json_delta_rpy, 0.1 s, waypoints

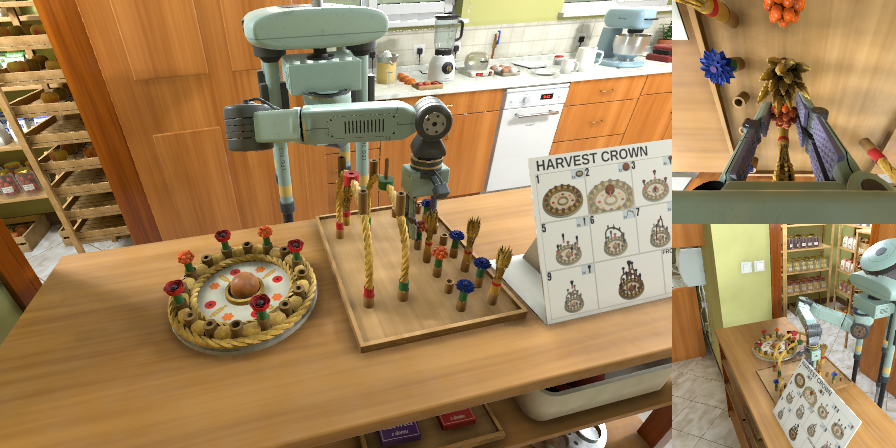R 618 122 69, 0 0 -100, 0 -100 0, 30. Base. Camera 1245 -202 522, -82 17 -54, 23 97 -4

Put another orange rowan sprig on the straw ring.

{"arm": {"position": {"x": 0.1, "y": -0.1, "z": 8.2}, "rotation": {"roll": -0.2, "pitch": -0.1, "yaw": 0.0}, "grip": 0.22}, "base": {"forward": -0.2, "left": 0.2, "turn_left": 0.0}}
